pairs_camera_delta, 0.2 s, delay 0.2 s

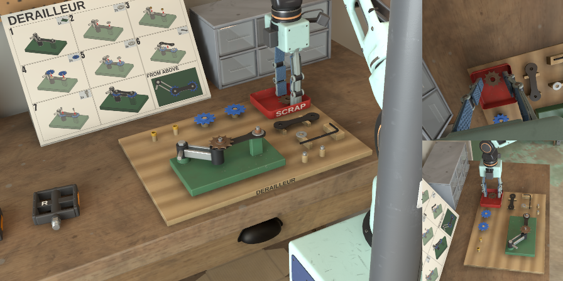R 178 -111 1335, 9 84 54, 40 46 -79, 55. Base. Camera 1555, -9 -84 -53

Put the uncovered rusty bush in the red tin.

position x=-5 y=-17 z=-15 | base forward=+0 left=+0 turn_left=+0.0
